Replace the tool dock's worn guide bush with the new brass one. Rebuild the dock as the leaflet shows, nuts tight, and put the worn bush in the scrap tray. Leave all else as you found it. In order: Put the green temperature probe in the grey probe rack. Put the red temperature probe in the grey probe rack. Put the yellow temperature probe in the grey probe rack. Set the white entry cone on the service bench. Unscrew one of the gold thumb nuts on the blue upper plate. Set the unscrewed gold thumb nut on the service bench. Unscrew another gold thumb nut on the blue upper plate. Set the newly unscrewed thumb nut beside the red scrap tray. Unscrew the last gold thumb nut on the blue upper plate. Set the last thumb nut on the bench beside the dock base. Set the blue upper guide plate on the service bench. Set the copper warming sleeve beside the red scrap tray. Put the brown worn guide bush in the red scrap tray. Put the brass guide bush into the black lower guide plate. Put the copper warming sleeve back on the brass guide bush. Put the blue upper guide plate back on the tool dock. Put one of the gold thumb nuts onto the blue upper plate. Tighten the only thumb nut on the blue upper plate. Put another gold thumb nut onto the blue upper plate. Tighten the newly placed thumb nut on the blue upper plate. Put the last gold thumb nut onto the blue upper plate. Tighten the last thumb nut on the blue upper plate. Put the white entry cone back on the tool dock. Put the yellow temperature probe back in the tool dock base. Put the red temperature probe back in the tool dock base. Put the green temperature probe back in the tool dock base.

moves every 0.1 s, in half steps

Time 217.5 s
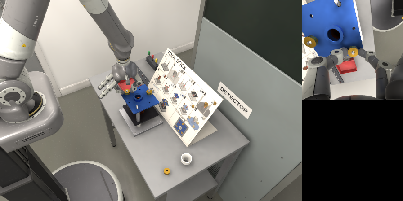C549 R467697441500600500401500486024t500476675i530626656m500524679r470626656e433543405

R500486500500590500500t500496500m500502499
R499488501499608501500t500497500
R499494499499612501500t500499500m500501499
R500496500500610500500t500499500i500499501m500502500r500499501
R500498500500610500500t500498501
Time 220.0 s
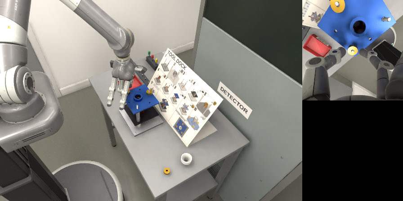C549 R467695441500600500457500410033t500470676i530625657m500527678r470625657e391565453

R500500500500608500500e465558541
R500502500500608500500
R500508500500610500500
R500512500500610500500
R500514500500608500500
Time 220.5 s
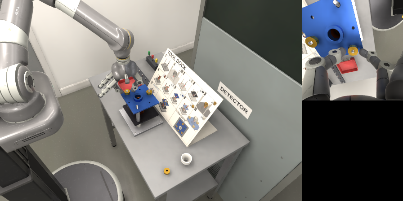C549 R467697441500600500400500494033t500470676i530625657m500527678r470625657e382582464

R500512500500600500500
R501508499500562500500
R500504497500520500500
R501500499500502500500
hold
hold
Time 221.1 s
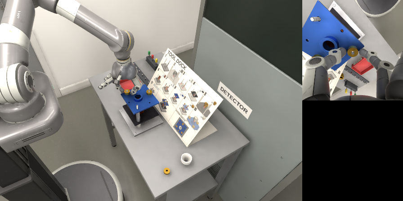C549 R467698441500600500405500532033t500471676i530625657m500527678r470625657e380591467

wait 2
Rt500499501
R499502499
Rt500498501
hold
R501500499
Rt500498500
Rt500501500m500498500
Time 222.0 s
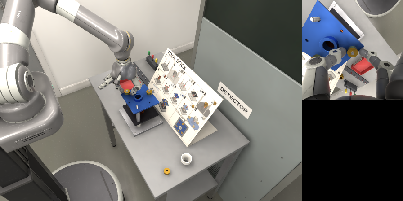C549 R467698441500600500405500532033t500471676i530625657m500527678r470625657e380591467

Rt500510497i500498502m500485495r500498502
Rt500522492i500495504m500467486r500495504
Rt500533485i500491507m500454474r500492507
Rt500527487i500492507m500459477r500492507
Rt500523491i500492506m500465483r500492506
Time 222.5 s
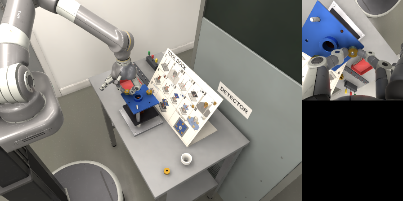C549 R467698441500600500405500532019t500478674i530617663m500520676r470618663e380591467

Rt500517494i500492506m500473489r500492506
Rt500515495i500492506m500474490r500492506
Ri500492505m500475490r500492505
Rt500513495i500493505m500477491r500495504
Rt500512496i500497502m500480492r500498501
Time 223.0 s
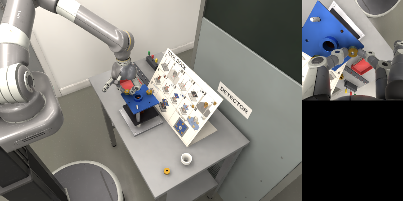C549 R467698441500600500405500532020t500477675i530606671m500521677r470606671e380591467

Ri500514489r500514489
Ri500510492r500515489
Ri500508494r500516488
Ri500508494r500511491
hold
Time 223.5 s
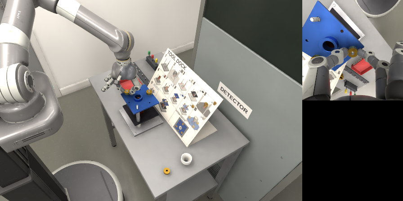C549 R467698441500600500405500532020t500477675i530611668m500521677r470623658e380591467

hold
Ri500508493
hold
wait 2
R501500499500454500500
R501500499500410500500
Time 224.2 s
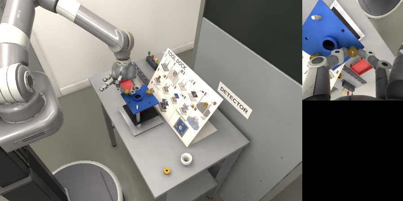C549 R467698441500600500402500518020t500477675i530619662m500521677r470626656e381588467

R501500499500394500500
R501500499500390500500
R501498499500390500500
R501498499500390500500e528448471
R501500499500390500500
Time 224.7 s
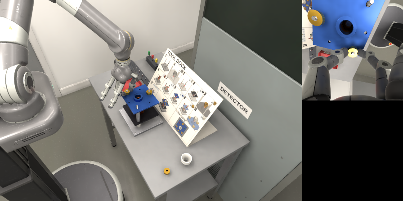C549 R467698441500600500435500424020t500477675i530619662m500521677r470626656e388573459

R501500499500390500500
R501500499500390500500
R501500499500390500500
R501498499500390500500
R501500499500392500500e535462459
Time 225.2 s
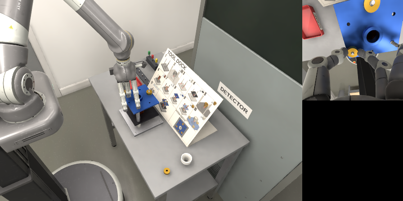C549 R467698441500600500536500407020t500477675i530619662m500521677r470626655e398559448

R503500497500390500500
R503498500500390500500
R503500500500390500500
R503500500500390500500e535476461
R503500500500390500500
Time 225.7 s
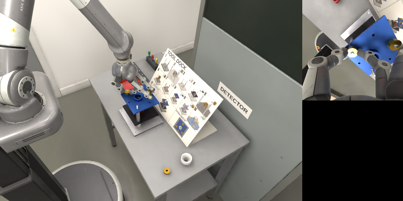C549 R467698441500600500599500486020t500477675i530619662m500520677r470626655e408550436

R503500500500392500500
R503500500500392500500
R500500500499390501500
R500500500499390501500e529490470
R500500500501390501500
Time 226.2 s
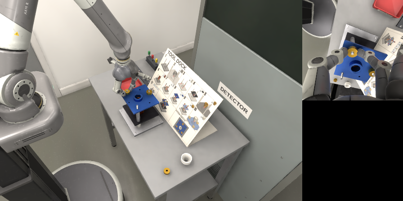C549 R467698441500600500560500580020t500477675i530619662m500520677r470626655e417545426

R500500500501390501500
R500500500500392500500
R500500500500390500500e522494474
R500500500500390500500
R501500499499390501500
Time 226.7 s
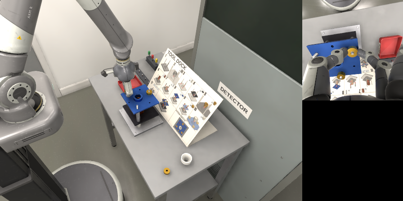C549 R467698441500600500459500591020t500477675i530619662m500520677r470626655e424543417

R501500499499390501500
R501500499500392500500
R501500499500390500500
R501500499500390500500e522500471
R501500499501396501500
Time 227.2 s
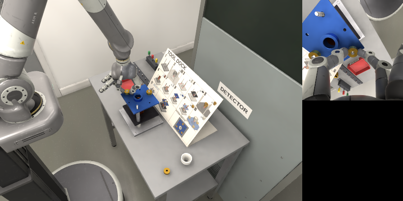C549 R467698441501600500400501509020t500477675i530619662m500521677r470626655e431543409

R501500499499434501500
R501500499499476501500
hold
hold
Rt500510497i500505495m500483494
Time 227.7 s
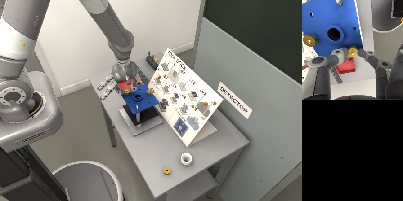C549 R467698441500600500402500478020t500478675i530619662m500521677r470626655e433543406

R499498499500510500500t500504499i500502498m500493498
R499490499500550500500t500499500i500501500m500501500
R499484499500592500500t500498500m500502500
R500486500500608500500t500497500i500501499m500503500e465492524
R500492500499612501500t500496500e468496530
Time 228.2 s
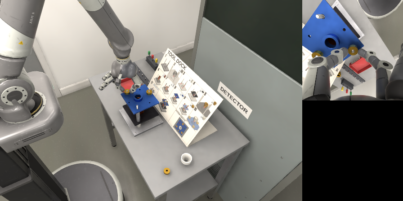C549 R467695441500600501406500535025t500476675i530619662m500524678r470626655e428541409

R500496500499610501500i500501500e474500530
R500500500500610500500t500497500i500503498m500502500r500499501
R499500499500610500500t500497500i500504497
R499500499500608500500m500502500
R500500500500610500500i500503497r500499501
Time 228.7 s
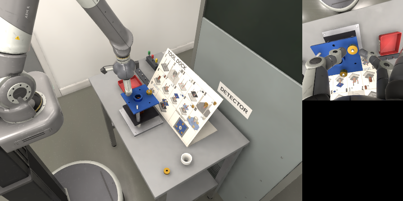C549 R467695441500600501486500599032t500471675i530622659m500527678r470626656e421542416

R500500500499610501500e472508537
R500500500499610501500i500503497
R500500500500608500500i500504496
R501500499499608499500
R500500497499610499500
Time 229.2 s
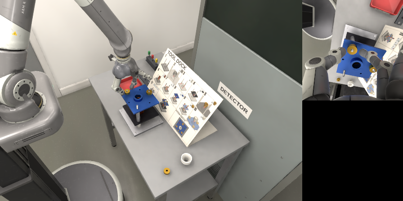C549 R468695441500600500580500560033t500471676i530622660m500527678r470625657e414544426

R499500501500610500500i500503497e468516539
R500502500500608500500
R500500500500608500500
R500500500500610500500
R499500499500610500500i500503497e460528545
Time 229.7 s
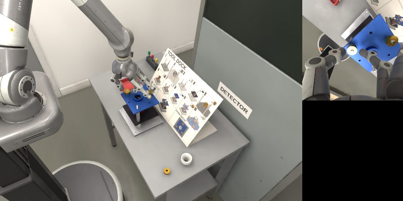C549 R467695441500600500591500459033t500471676i530621661m500527678r470625657e405549436

R500500500500608500500
R500500500499608499500
R500502500499610499500i500503497
R499502499500610500500
R499500499500610500500i500503497
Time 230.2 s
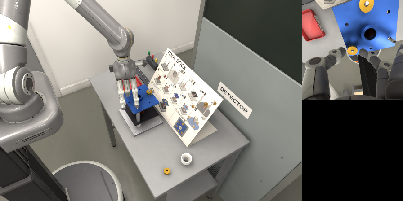C549 R467695441500600500509500400033t500471676i530619662m500527678r470625657e395559449

R500500500500610500500i500503497e460552545
R500500500500608500500i500506494
R500502500500608500500
R500502500500608500500
R500506500500610500500
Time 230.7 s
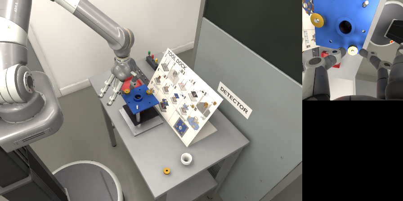C549 R467695441500600500417500444033t500471676i530619662m500527678r470625657e385574460

R500512500500610500500
R500514500500610500500
R500512500500602500500
R501508499500562500500
R499504499500520500500
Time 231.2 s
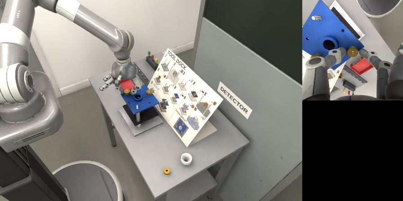C549 R467698441500600500405500531033t500471676i530619662m500527678r470625657e380590467

R501500499
hold
Rt500503500m500496500
Rt500504500
Rm500496500
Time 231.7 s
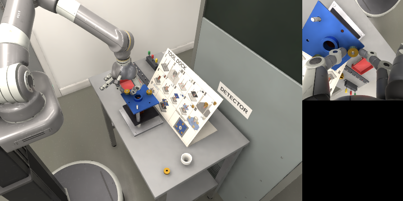C549 R467698441500600500405500532029t500473675i530619662m500525678r470625657e380590467

Rt500502500m500496499
Rt500510496i500503497m500482493r500497503
Rt500519492i500499501m500469486r500493506
Rt500520492i500495504m500467485r500491508
Rt500520492i500494504r500492507
Ri500494505r500492506
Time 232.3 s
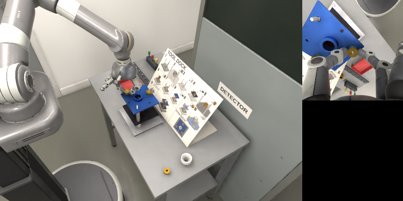C549 R467698441500600500405500532021t500477674i530614666m500521677r470617664e380590467

Rt500519493i500494504r500492506
Rt500518493i500492505m500469486r500494504
Ri500508494m500470487r500508494
Ri500515488
Ri500516487r500512491
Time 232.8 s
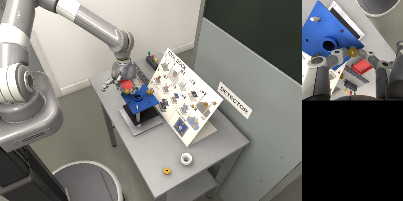C549 R467698441500600500405500532021t500477674i530615665m500522677r470615665e380590467

Ri500512490r500509492
Rr500508493
Rr500507494
hold
hold
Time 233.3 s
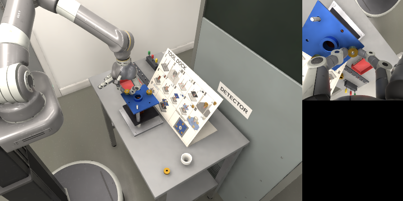C549 R467698441500600500405500532021t500477674i530627655m500522677r470625657e380590467

hold
hold
R499498499500456500500
R500498497500410500500
R500498497500392500500
R501498499500390500500e522448477
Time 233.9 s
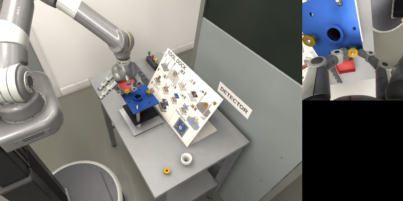C549 R467698441500600500405500467021t500477674i530627655m500522677r470625657e383582464

R501498499500390500500
R501498499500390500500
R501498499500390500500
R503498497500390500500
R501498499501390499500
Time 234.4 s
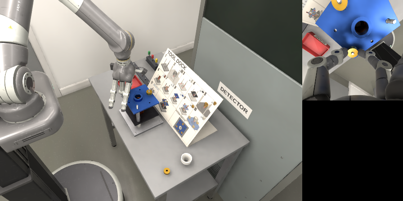C549 R467698441499600500483500401021t500477674i530627655m500521677r470625657e392567455

R501498499501390499500
R503498497500390500500
R504498499500390500500e535462461
R503498500500390500500
R503498500500390500500
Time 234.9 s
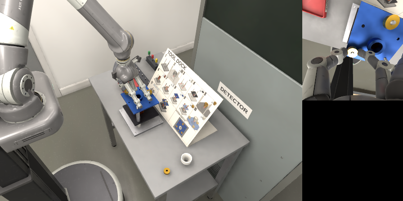C549 R467698441500600500578500438021t500476675i530627655m500521677r470625657e402555444

R503500500500390500500
R503498500500392500500
R503498500500390500500
R503500500501390501500e532480461
R501498501501392501500
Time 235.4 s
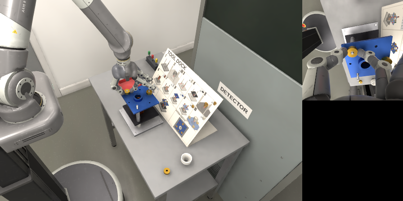C549 R467698441500600500593500538021t500476675i530627655m500521677r470625657e412548432

R501498501500390500500
R500500500500390500500
R500500500500390500500
R500500500500390500500
R500498500499390501500e525492471
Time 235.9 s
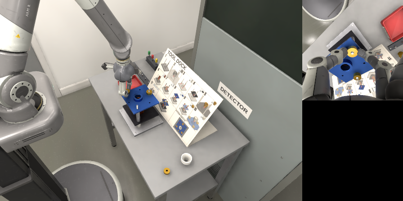C549 R467698441501600500512500599021t500476675i530627655m500521677r470625657e420544422

R500498500499390501500
R500500500501392501500
R499500499501392501500
R500498497500390500500e521498475
R500498497499390501500
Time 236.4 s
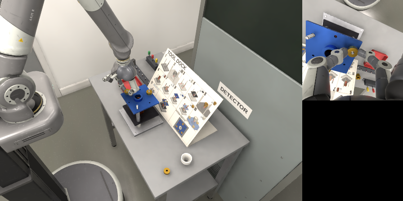C549 R467698441500600500419500558021t500476675i530627655m500521677r470625657e427542413

R499500499499390501500
R500500497500390500500
R500498497500396500500
R501500499500434500500
R501500499500478500500
